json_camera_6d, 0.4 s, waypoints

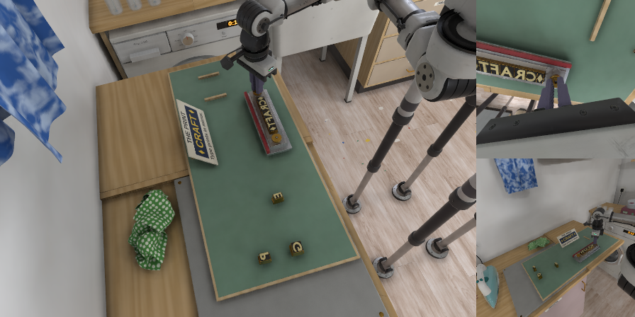R 55 -206 940, 8 53 84, -66 -61 44, 9. Base. Camera 1624, -8 -53 -84
{"arm": {"position": [0.055, -0.206, 0.940], "rotation": [-0.747, 0.592, -0.301, -0.660, -0.606, 0.445], "gripper": 0.009}, "base": [0.000, 0.000, 0.000]}

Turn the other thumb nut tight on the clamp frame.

{"arm": {"position": [0.056, -0.205, 0.942], "rotation": [-0.984, -0.091, 0.151, 0.157, -0.842, 0.516], "gripper": 0.009}, "base": [0.000, 0.000, 0.000]}
